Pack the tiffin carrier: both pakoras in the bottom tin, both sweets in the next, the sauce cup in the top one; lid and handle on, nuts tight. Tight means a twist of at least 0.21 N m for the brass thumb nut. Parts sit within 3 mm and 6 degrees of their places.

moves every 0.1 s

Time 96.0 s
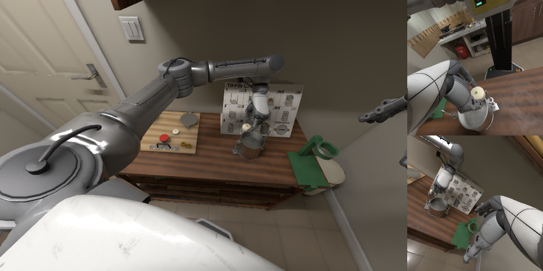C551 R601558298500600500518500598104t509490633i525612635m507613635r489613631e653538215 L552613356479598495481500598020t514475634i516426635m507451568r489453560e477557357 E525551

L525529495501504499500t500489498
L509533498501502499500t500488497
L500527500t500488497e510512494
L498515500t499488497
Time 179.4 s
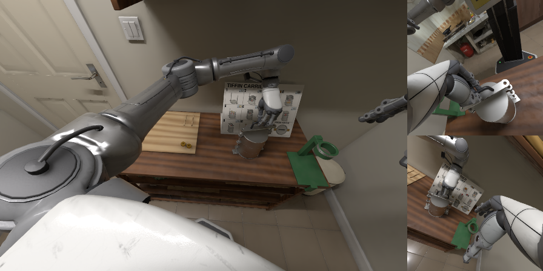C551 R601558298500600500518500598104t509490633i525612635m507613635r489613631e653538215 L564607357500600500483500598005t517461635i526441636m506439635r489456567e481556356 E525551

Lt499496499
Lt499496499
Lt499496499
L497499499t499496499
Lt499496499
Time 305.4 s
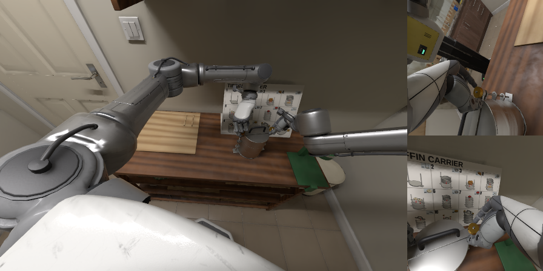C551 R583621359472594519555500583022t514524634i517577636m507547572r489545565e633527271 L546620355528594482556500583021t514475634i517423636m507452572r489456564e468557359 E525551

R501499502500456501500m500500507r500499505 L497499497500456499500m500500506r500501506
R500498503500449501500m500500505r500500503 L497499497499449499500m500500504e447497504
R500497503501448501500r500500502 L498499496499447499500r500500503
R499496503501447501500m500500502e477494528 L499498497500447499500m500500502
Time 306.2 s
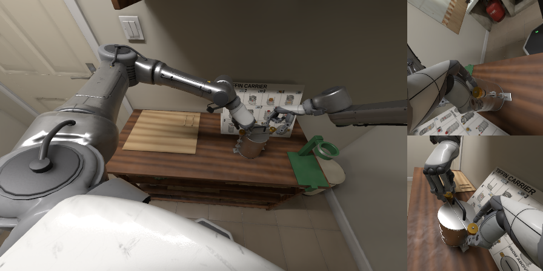C551 R583620360476594477429499571023t514524634i517578636m507547580r489544571e624529282 L546620355522594525429498571023t514476634i517422636m507453580r489456571e434548359 E525551

R500500499499481500500 L501498496500481497500e489525496
R499500499499494500500
hold
hold
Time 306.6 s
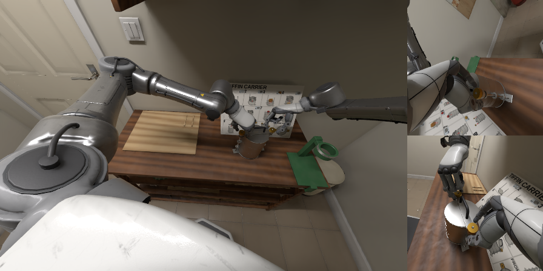C551 R584621360480594472418500558023t514524634i517578636m507547580r489544572e622535286 L546621354520594528418500558023t514476634i517422636m507453580r489456571e431555358 E525551

hold
Rt500501500i499497499 L500500499500500500500i500502500
R499498498t501504500i500493499 Lt501496500i500506499
Rt501505500 Lt501495500
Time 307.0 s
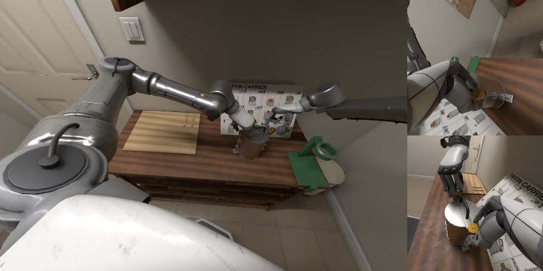C551 R583621360480594472419500558018t514526634i516574635m507547580r489544572e622535286 L546621354520594528419500558019t515474634i517426635m507453580r489456571e431555358 E525551

Rt501505500i500495500 Li500506500
Rt501504500i500496500 L500499499500501501500t501496500
R499499499500501500500t501504500i500496500 Lt500501500i500504500
Rt500501500i500499500 L500499499500501500500t500498499i500502499
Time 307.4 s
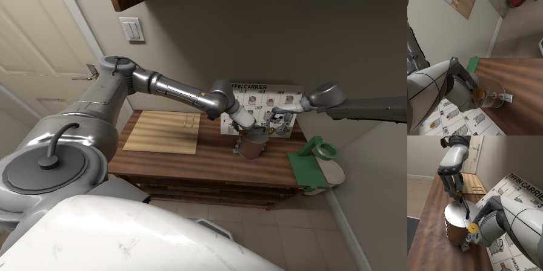C551 R583621360480594472419500559013t515529635i517570636m507547580r489544572e622534285 L546621355520594528419500559015t515472634i517430636m507453580r489456571e431555358 E525551

R500499498500503500500t500505499i500496499m500500499r500500499 L499499499500503500500t500493498i500506498m500500498r500500498
R500499498500507500500t501510497i501492497m500500496r500500497 L499499499500507500500t501488497i501509497m500500496r500500497
R500499498500513500500t501511497i502490497 L499499499500513500500t500489498r500500497
R501499497500523500500t501512497i502489497m500500496r500500497 L498499500500522500500t501490498i502510498m500500497r500500497
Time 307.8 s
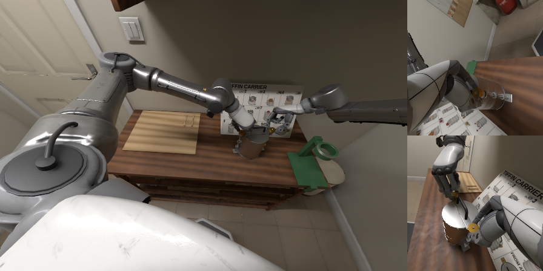C551 R583621360476594475428500570012t515530634i517569635m507547577r489544569e624533283 L546621355524594525428500570012t515470634i516430635m507453576r489456568e432552359 E525551

R501499497501531500500t501512497m500500497r500500497 L498499501500530501500t500490498m500500497r500500497
R501499496501534499500t501511497m500500497r500500497 L499498500500534501500t500491498m500500497r500500497
R501499496500535500500t501511497m500500497r500500497 L499499500500536500500t500492498m500500497r500500497
R500499496500536500500t501511497m500500497r500501497 L499499501499536500500t500491498i501510497m500500497r500499497
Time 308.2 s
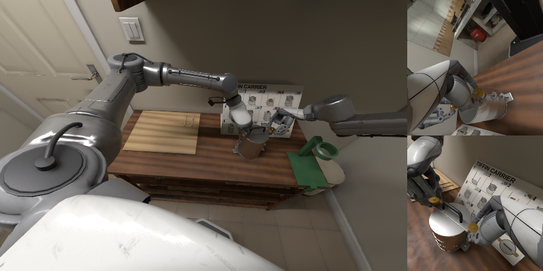C551 R583621360468594487464501593011t515531634i517569635m507547573r489544566e631526274 L545621355532594513464499593012t515469634i517430635m507452573r489456565e439554360 E525551

R500499496501535500500t501511497m500500497r500501497 L500499501499536501500t500491498m500500497r500499497
R499499496501535499500t501511497m500500497r500501497 L500499501500536501500t500491498m500500497r500499497
R499499496500535499500t501511497m500500497r500501497 L500499501500535501500t500491498m500500497e542505500
R498499497500535500500t501511497m500501498 L500499501501535501500t500491498m500499498r500499498
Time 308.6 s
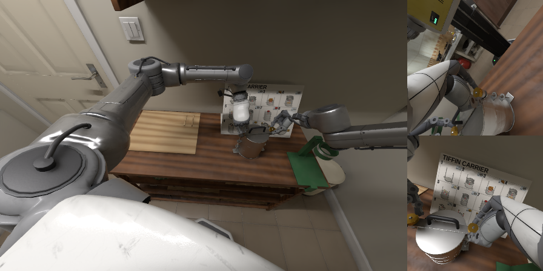C551 R584620359466594507521500598011t515531634i517569635m507547569r489545561e633521269 L545620355534594492521500598012t515470634i517431635m507452569r489455561e453557360 E525551

R498499497500536500500t501511498m500501498r500501499e496505507 L501499501501536501500t500491498m500499498
R498499497500535499500e498515509 L501499501501535501500t500491498r499498499
R497499496500533499500e496518512 L501499501501533502500t500491498
R497499497500521499500e495513511 L501499500501521502500t500491498
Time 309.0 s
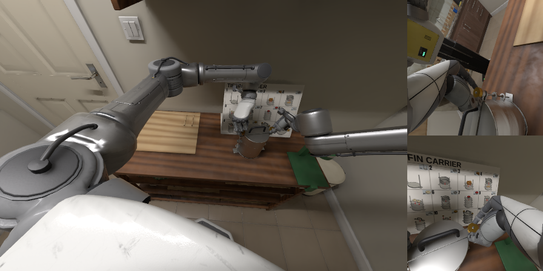C551 R583620359473594522564500577011t515531634i517570635m507548568r489546561e632525272 L545620355527594477564500577012t515469634i517430635m507451567r489453560e469557359 E525551

L500499499501508501500t500491498
Lt500492498
L499499499t499492498
R499499499 Lt499492498
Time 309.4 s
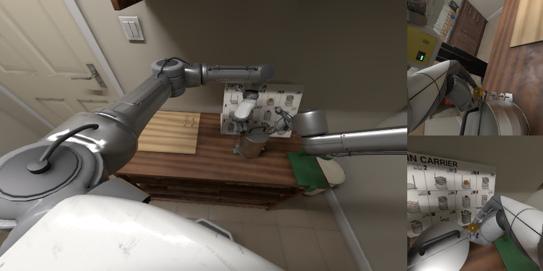C551 R583620359474594523566500575011t515531634i517570635m507548568r489546561e632527273 L545620355526594477566500575012t515469634i517430635m507451567r488453560e471557358 E525551

Lt499492498
Lt499492498
Lt499492498
Rt501508498i501492498 Lt499494499i501508498
Rt500503499i500497499 Lt500498499i501503499
Rt500499500i500501500 Lt500501500i500499500
hold
Rt500499500 L499499499500499500500t500501500i500499500
R500499500500499500500t500499500i500501500 L499499499500498500500t500501500i500499500
R500499500500497500500t499497500i500503500 L499499499500497500500t500503500i500497500
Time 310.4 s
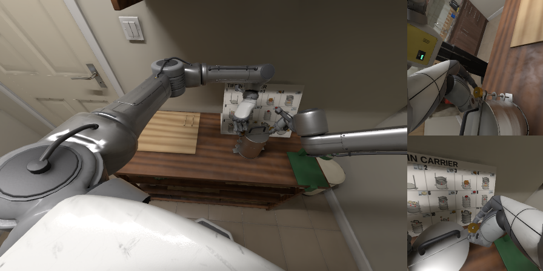C551 R583620359474594522565500576014t515529634i517572635m507548568r489546561e632527273 L546620355526594478565500576015t515471634i517428635m507451567r488453560e471557358 E525551

R500499500500491500500t499494500i500506500m500499504r500499503 L499499498500492500500t499505500i500495500m500501504r500502503
R500499500500484500500m500498507r500499506 L499500498500484500500m500501506r501503507
R501499501500470500500i499503500m500499509r500499506e508498488 L498500497500469500500m499501506r501503507e469500505
R501499502500456500500t500499500m499500507r500499506 L497499497500456500500m499500507r501501507
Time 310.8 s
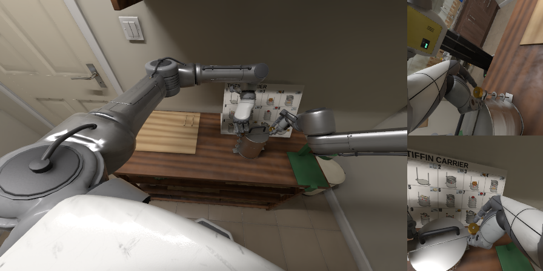C551 R583620359471594517551500586022t514524634i517577635m507546573r489545565e634526269 L546621355529594483551500586021t514475634i517423635m507453572r489456565e464557360 E525551

R500498503500449500500m499501505r500499505 L497498496500449499500m500500506r500500505
R500497503501447501500 L497498496500447499500t500501500m500500505r500500503e445494501
R499497504501447501500m500500502 L498498497500447499500e452486499
R499497503500449501500e475509534 L500499497500449498500m500500502r500500501
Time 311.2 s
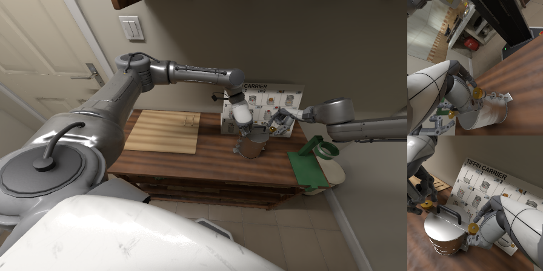C551 R583620360468594490470500596023t514524634i516578635m506547579r489544571e630522274 L546620355530595511470498595022t514476634i517423635m507453579r489456571e442552360 E525551

R499497502500454501500e480524531 L501499497500455498500e473476497
R499498500499460501500e484536527 L501498496500461498500e482485498
R500500499499467500500 L501498494500467498500
R500500499499480500500 L501498495500480497500e487522497
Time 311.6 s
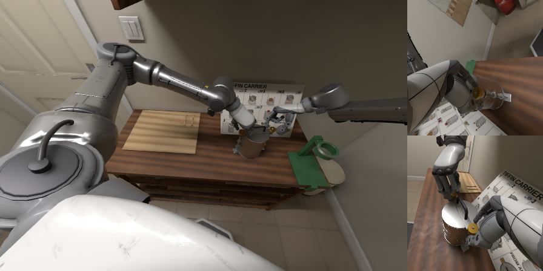C551 R583620360479594474422500563022t514524634i516578635m507547580r489544571e623532284 L545620355519595526422498563022t514476634i517423635m507453580r489456571e433547359 E525551

L500498497
hold
hold
hold
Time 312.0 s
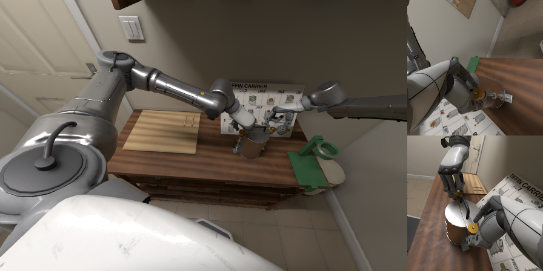C551 R584620360480594472418500557022t514524634i516578635m507547580r489544571e622533286 L546620354520594528418500558022t514476634i517423635m507453580r489456571e431551359 E525551

hold
hold
Rt500502500i500498500 Lt500499500i499502500
R499499499t501505500i500495500 Lt501495500i500505500
R499499499500501500500t501505500 L500499499500501500500t501492501
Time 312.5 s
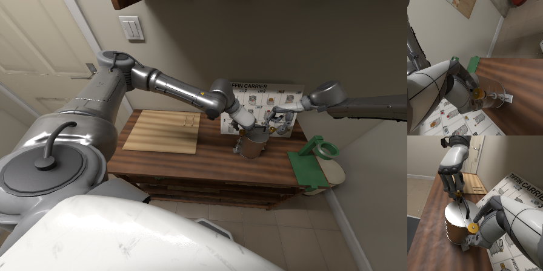C551 R583620360480594472418500558020t514525634i516576635m507547580r489544571e621533286 L546620354520594528418500558020t514475634i516424635m507453580r489456571e431551359 E525551

Rt501505500i500495500 Lt501496501i500505500
Rt501504500i500495500 Lt500500501i500505500
R500499499500501500500t500499500i500495500 L500499499501501500500t500498499i500501499
R500499499500502500500t500503499i500497499 L500499499501502500500t501493498i501504499m500500498r500500499
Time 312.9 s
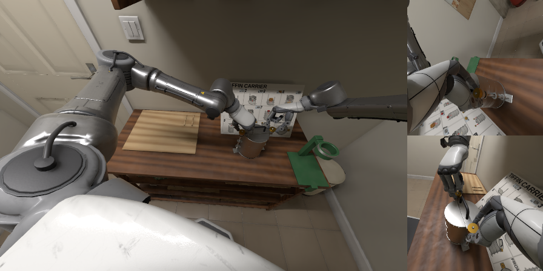C551 R583620360480594472419500558014t515529634i517571636m507547580r489544571e622533286 L546620354520594528419500559015t515472635i517430636m507453580r489456571e431551359 E525551

R500499498500503500500t501508498i501494498m500500497r500500498 L500499499500503500500t501489497i501507498m500500496r500500497
R500499498501507500500t501512497i501491497r500500497 L499499499500507500500t501490497
R500499498501513500500t500510498m500500496r500500497 L499499499500513501500t501490498i501508498m500500497r500500497
R501498497500522500500t501511498i501491498m500500497r500500497 L499499500500522501500t501490498m500500497r500500497
